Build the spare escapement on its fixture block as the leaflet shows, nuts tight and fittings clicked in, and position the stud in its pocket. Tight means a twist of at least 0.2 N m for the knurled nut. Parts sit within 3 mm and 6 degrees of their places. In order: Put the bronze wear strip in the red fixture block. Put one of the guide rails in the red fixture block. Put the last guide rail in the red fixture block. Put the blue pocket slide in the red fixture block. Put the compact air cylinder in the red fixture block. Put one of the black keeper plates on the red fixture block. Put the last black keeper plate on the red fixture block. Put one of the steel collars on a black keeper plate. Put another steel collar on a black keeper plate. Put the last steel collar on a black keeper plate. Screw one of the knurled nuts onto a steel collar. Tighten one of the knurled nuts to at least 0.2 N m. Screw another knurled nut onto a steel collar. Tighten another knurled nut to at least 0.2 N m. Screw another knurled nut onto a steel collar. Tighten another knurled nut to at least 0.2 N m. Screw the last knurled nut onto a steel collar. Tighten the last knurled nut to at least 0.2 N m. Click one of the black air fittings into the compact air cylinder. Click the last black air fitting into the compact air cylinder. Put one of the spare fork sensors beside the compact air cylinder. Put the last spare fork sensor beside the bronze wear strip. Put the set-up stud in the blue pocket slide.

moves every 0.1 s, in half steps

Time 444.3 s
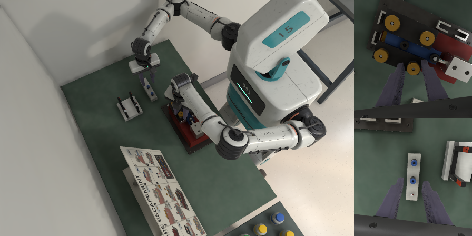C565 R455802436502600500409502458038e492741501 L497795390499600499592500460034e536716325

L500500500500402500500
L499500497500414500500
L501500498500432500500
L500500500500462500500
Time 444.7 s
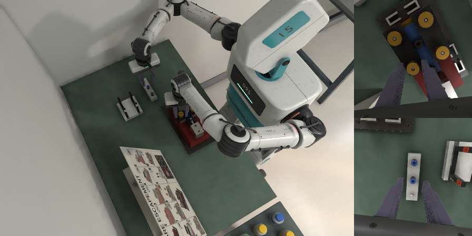C565 R455802436502600500409502458038e492741501 L496795389500600499599500517034e537712327

L500500500500488500500
hold
L500500500500500500466
hold
hold
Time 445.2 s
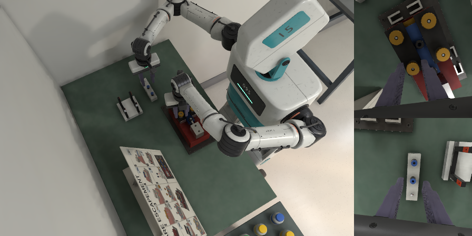C565 R455802436502600500409502458038e492741501 L496795390500600499598500520034e537712327

hold
hold
hold
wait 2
L500502500500516500500
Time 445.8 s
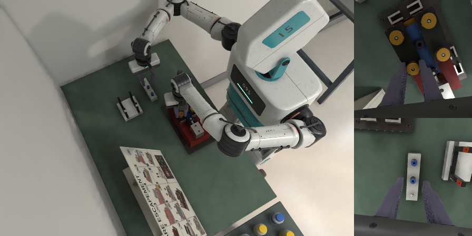C565 R455802436502600500409502458038e492741501 L496795390500600499598500518025e537712327

L500502500500534500500
L500502500500552500500
L500502500500570500500
L500502500500586500500
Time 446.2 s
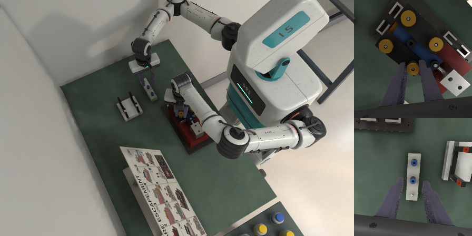C565 R455802436502600500409502458038e492741501 L496795390499600499596500473025e537714326

L500502500500596500500
L500502500500600500500
L500502500500602500500
L500502500500602500500
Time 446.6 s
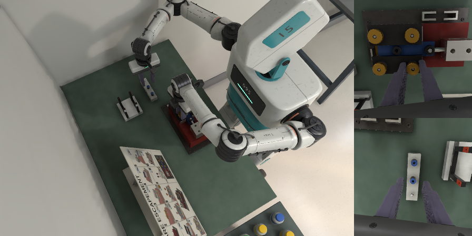C565 R455802436502600500409502458038e492741501 L498795390499600499551500414025e536718324

L499500502498602499500
L499500502498600499500
L499500502500600500500
L499500502500600500500
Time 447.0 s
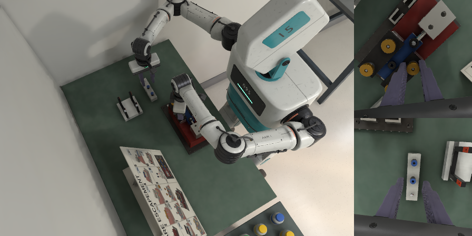C565 R455802436502600500409502458038e492741501 L499795389499600500477500403025e535721324

L499500502500600500500
L499500502500602500500
L499500504500602500500
L499500504500600500500
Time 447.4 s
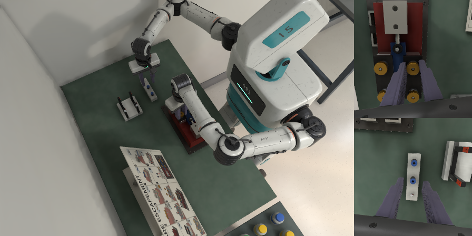C565 R455801436502600500409502458038e492741501 L499795387499600501415500447025e535724323

L499500504500600500500
L499500504500600500500
L499500504500600500500
L499500504500602500500
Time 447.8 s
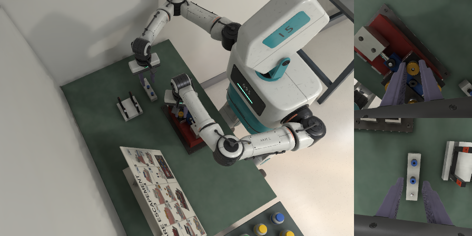C565 R455801436502600500409502458038e492741501 L498795386500600501402500520025e534727323

L501500504500602500500
L501500504500600500500
L501500504500600500500
L501500503500600500500
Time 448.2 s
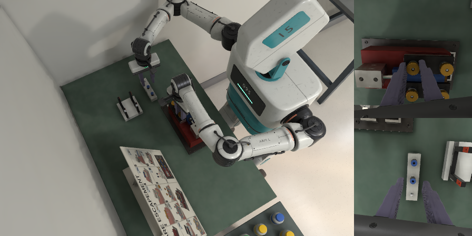C565 R455802436502600500409502458038e492741501 L496796386500600501444500583025e534728323

L501500503500602500500
L501500503500602500500
L501500503500600500500
L501500503500600500500
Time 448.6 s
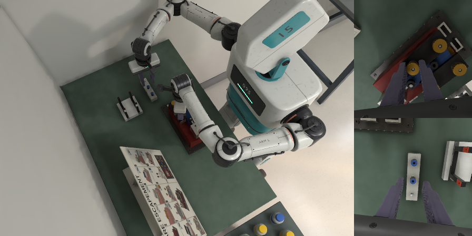C565 R455802436502600500409502458038e492741501 L495796387501600500517500598025e534730323

L501500503500598500500
L501500503500586500500
L501500503500568500500
L501500503500538500500
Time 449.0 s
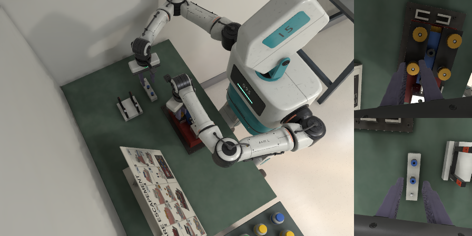C565 R455802436502600500409502458038e492741501 L495796389501600500569500573025e534731323

L501500503500514500500
hold
hold
L501500503500498500514
L501500503500498500509
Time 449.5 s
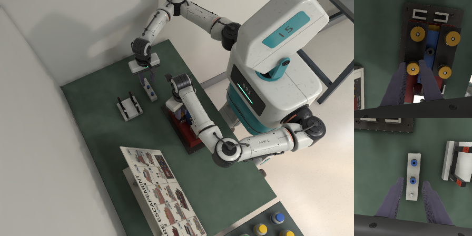C565 R455802436502600500409502458038e492741501 L495796389501600500571500571025e534731323

hold
hold
L498500499498496499500
L499500497500484500500
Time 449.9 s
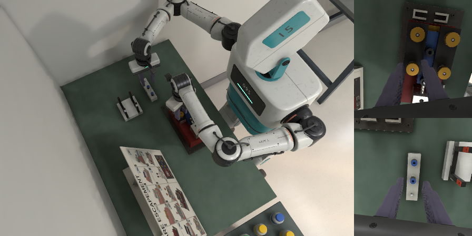C565 R455802436502600500409502458038e492741501 L495796389501600499569500573034e534731323

L501500498500468500500
L500500500500448500500
L500498500500430500500
L502500501500416500500
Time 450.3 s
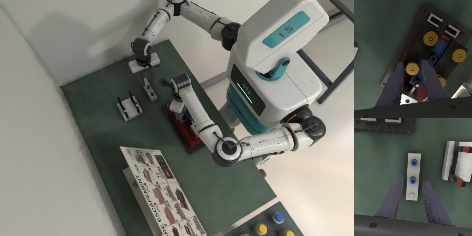C565 R455802436502600500409502458038e492741501 L495795388501600500531500595034e534730323

L502500501500406500500
L500500500500400500500
L501500498500400500500
L500500500500400500500
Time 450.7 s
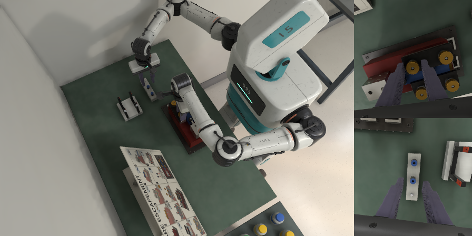C565 R455802436502600500409502458038e492741501 L496796387501600500457500590034e534729323

L498500499500400500500
L498500499502400501500
L500500500502398501500
L502500501500398500500
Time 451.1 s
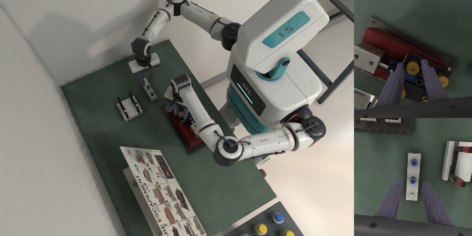C565 R455802436502600500409502458038e492741501 L497796386500600501406500534034e534728323

L499500502500400500500
L500500500500400500500
L500500500500400500500
L500500500500400500500
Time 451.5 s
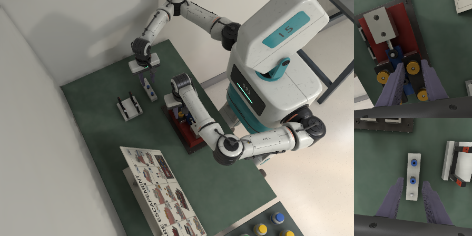C565 R455802436502600500409502458038e492741501 L498796387499600501409500459034e534726323

L500500500500400500500
L500500500500400500500
L500500500500400500500
L500500500502400501500
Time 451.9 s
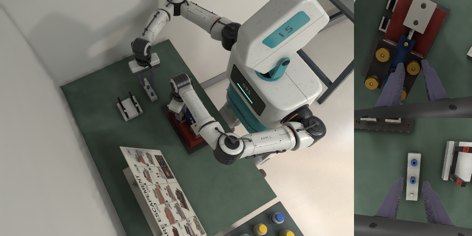C565 R455802436502600500409502458038e492741501 L499796389499600500463500407034e535724324

L500500500499400502500
L501500498500400500500
L500500500500400500500
L500500500500400500500
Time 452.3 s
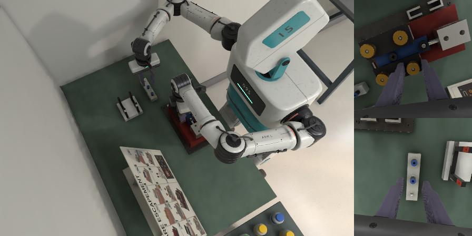C565 R455802436502600500409502458038e492741501 L498796390499600499538500407034e535721324

L499500502500400500500e504478506
L500500500500400500500
L501500498500398500500
L500500500500398500500
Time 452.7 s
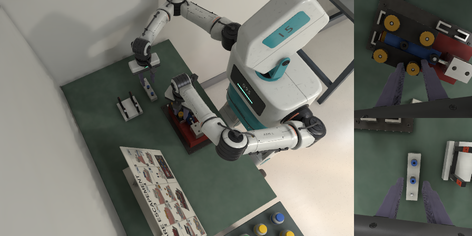C565 R455802436502600500409502458038e492741501 L497796390499600499592500460034e536717325

L500500500500402500500
L500500500500416500500
L501500498500434500500
L501500498500462500500
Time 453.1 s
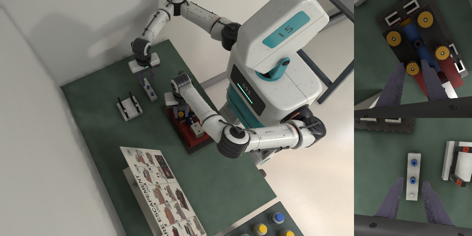C565 R455802436502600500409502458038e492741501 L496796389500600499599500517034e537714326

hold
L500500500500498500500
L500500500500500500466
hold
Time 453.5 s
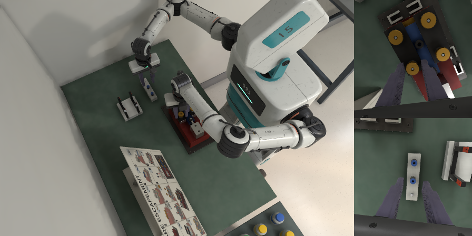C565 R455802436502600500409502458038e492741501 L496796389500600499598500519034e537713326

hold
hold
hold
hold
L502500501500516500500
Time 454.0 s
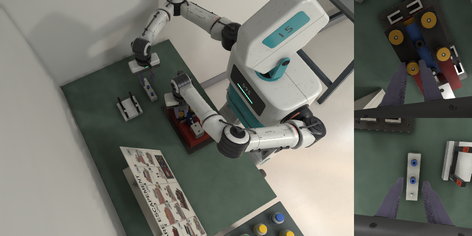C565 R455802436502600500409502458038e492741501 L496796389500600499598500518025e537713326

L502502501500534500500
L502502501500552500500
L502502501501570498500
L502502501500586500500
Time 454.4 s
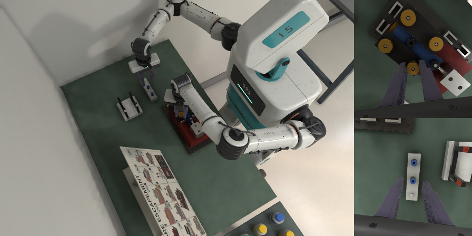C565 R455802436502600500409502458038e492741501 L496796390499600499596500473025e536715325

L501502503500596500500
L501500503500600500500
L501500503500602500500
L501500503500602500500
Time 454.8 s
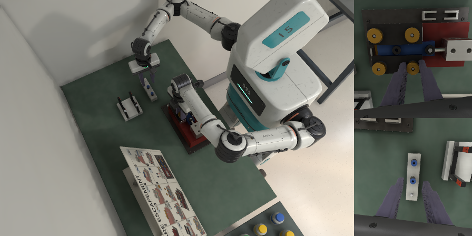C565 R455802436502600500409502458038e492741501 L497796390498600499552500414025e536719324

L501500503498602499500
L501500503498602499500
L501500503500602500500
L501500503501602498500
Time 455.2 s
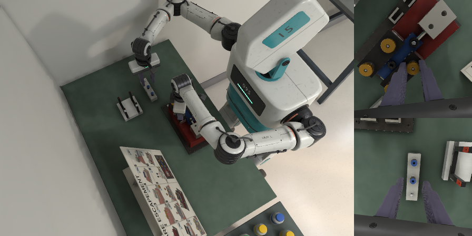C565 R455802436502600500409502458038e492741501 L498796389498600500477500403025e535722324

L501500503501602498500
L501500503500602500500
L501500503500600500500
L501500503500600500500
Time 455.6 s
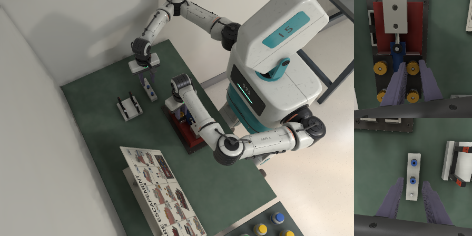C565 R455802436502600500409502458038e492741501 L498796388499600501416500446025e535725323

L501500503500600500500
L499500502500600500500
L499500502500602500500
L499500502500602500500
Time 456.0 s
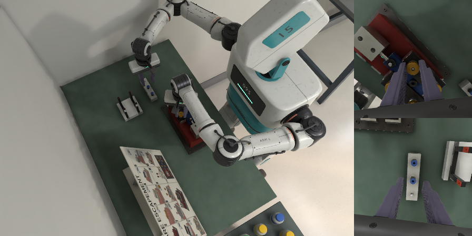C565 R455802436502600500409502458038e492741501 L498796387500600501402500521025e534727323

L499500502500600500500
L499500502500600500500
L499500502500600500500
L499500502500600500500
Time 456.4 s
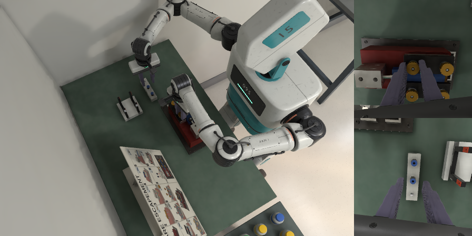C565 R455802436502600500409502458038e492741501 L496796387501600501444500583025e534729323

L499500502500600500500
L499498502500600500500
L499498502500602500500
L499498502500602500500
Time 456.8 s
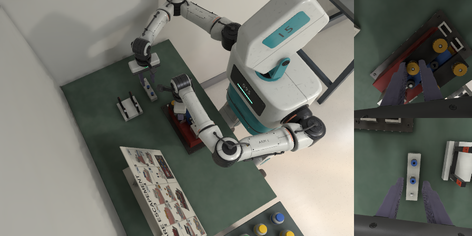C565 R455802436502600500409502458038e492741501 L495796387501600500517500599025e534730323

L499498502500600500500
L499498502500588500500
L502498501500570500500
L502498501499542502500
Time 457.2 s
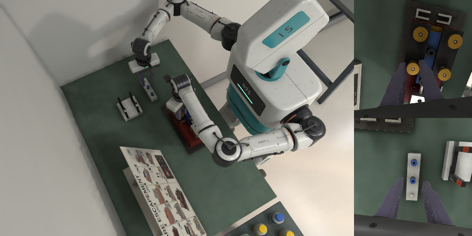C565 R455802436502600500409502458038e492741501 L495796388501600499568500573025e534731323

hold
L499498502500504500500
hold
hold
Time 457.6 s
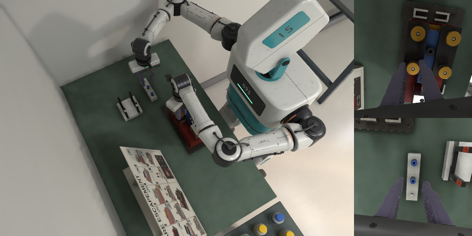C565 R455802436502600500409502458038e492741501 L495796388501600499570500571025e534731323

L499500502502502501514
L499500502502502501509
hold
hold
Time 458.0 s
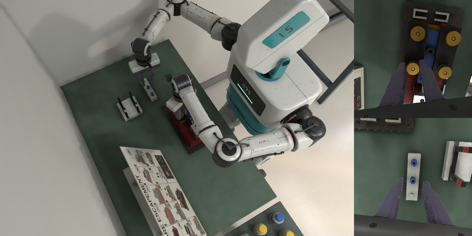C565 R455802436502600500409502458038e492741501 L495796389500600499571500571037e534731323

hold
L501500498
L501500498500496500500
L500500500500484500500
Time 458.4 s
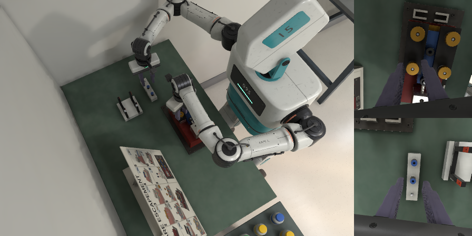C565 R455802436502600500409502458038e492741501 L495796389500600500569500573034e534731323

L500500500500468500500
L500500500500452500500
L500500500500438500500
L500500500500426500500
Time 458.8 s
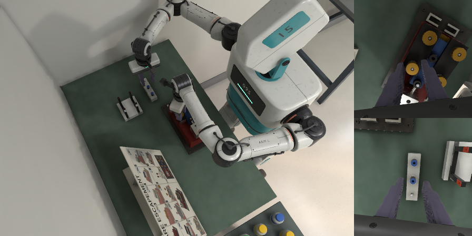C565 R455802436502600500409502458038e492741501 L495796388501600500534500594034e534731323

L500500500500416500500
L500500500501412498500
L500500500501412498500
L500500500500412500500
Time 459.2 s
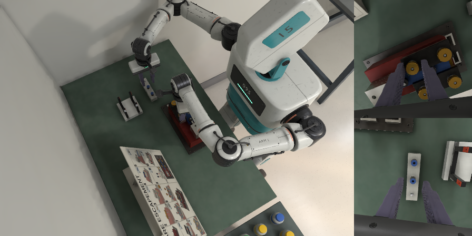C565 R455802436502600500409502458038e492741501 L496796387501600500468500595034e534730323

L500500500500412500500
L500500500500412500500
L500500500500414500500
L500500500500426500500
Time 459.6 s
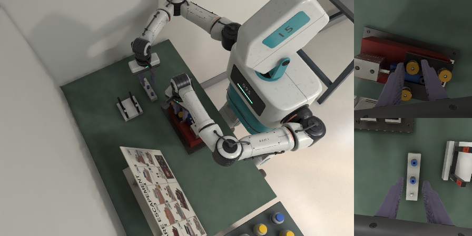C565 R455802436502600500409502458038e492741501 L497796387501600501417500556034e534729323

L500500500500442500500
L500500500500466500500
hold
hold
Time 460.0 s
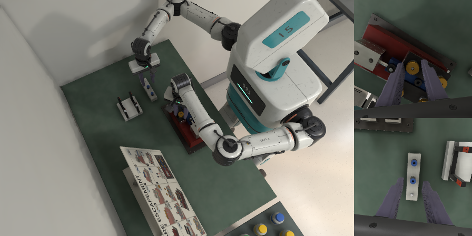C565 R455802436502600500409502458038e492741501 L497796387500600501407500537034e534728323

L500500500500500500466
hold
hold
hold
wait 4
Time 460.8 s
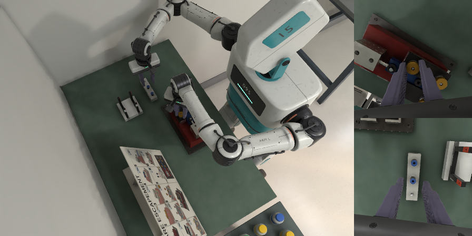C565 R455802436502600500409502458038e492741501 L497796387501600501407500537024e534728323

L500502500501516503500
L500502500502534501500
L500502500500550500500
L500502500500566500500
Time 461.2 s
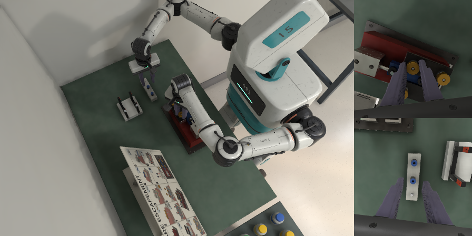C565 R455802436502600500409502458038e492741501 L497796386500600501417500555025e534729323

L500502500500580500500
L498500499500586500500
L498500499500588500500
L499500502500592500500
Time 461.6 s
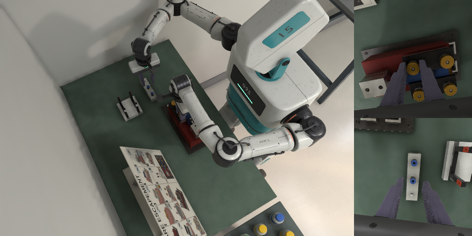C565 R455802436502600500409502458038e492741501 L496796387501600501465500593026e534730323

L501500503499592502500
L502500501499590502500
L500500500500592500500
L499500502500590500500
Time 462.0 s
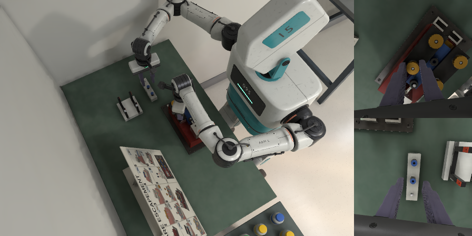C565 R455802436502600500409502458038e492741501 L495796388501600500532500595026e534731323

L499500502500578500500
L499500502500562500500
L499500502500538500500
hold
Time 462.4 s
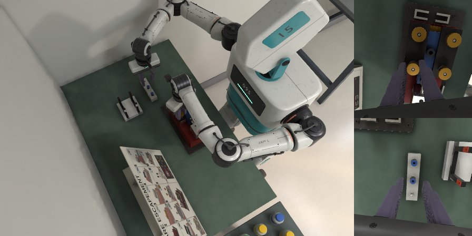C565 R455802436502600500409502458038e492741501 L495796389501600499569500572025e534732323

hold
L502500501500502500515
hold
hold
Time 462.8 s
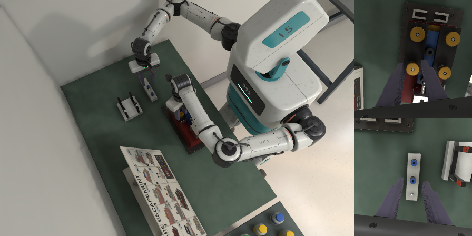C565 R455802436502600500409502458038e492741501 L495796389501600499570500571040e534732323

hold
hold
hold
R499502502500500500490 L500476500
R499506502 L501450496
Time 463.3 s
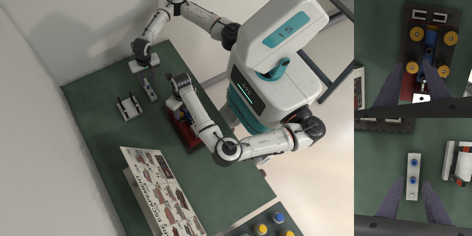C565 R455802437502600500409502458038e492741501 L495792389501600500571500571040e534731323

R499510502 L510434482501500503500
R499512502 L523430463503502503500
R499512502 L536450442506504506500
R499514504 L547476429508506507500
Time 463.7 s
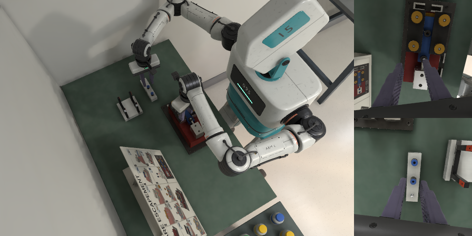C565 R455805437502600500409502458028e492742501 L501780379496600503572501569040e538725313

R497514501 L553488423510508508500
R498512499 L555490423510508508500
R500512500 L555490423509506505500
R499514502 L553490423509506505500
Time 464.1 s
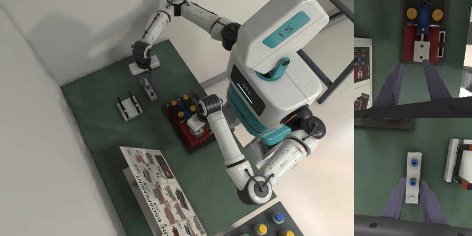C565 R455808437502600500409502458028e493742502 L513777362490599511576500565040e553728291

R499514504 L553488423509506505500
R499512502 L550488426509506505500
R499508502 L540492444507506504500
R499506502 L528496461505504504500e544536475
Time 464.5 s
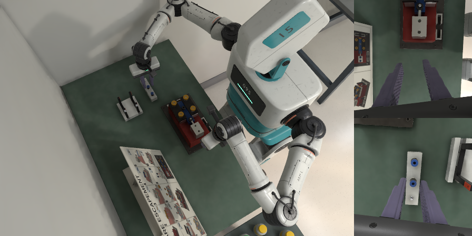C565 R454810438502600500409502458028e493743502 L523774348485597518578500562040e572732276

R497506501 L520496471504504501500e511584493
R498506499 L519496468504504501500e486624516
R500504500 L520496466504500501500e480626529
R500506500 L515498480e487574525
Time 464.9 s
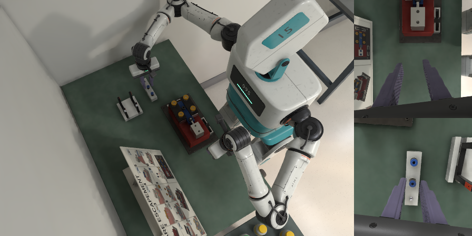C565 R454811438502600500409502458028e493744502 L527773342484596522579500561040e572755277

R499512502 L506502494
R497510501
hold
hold
hold
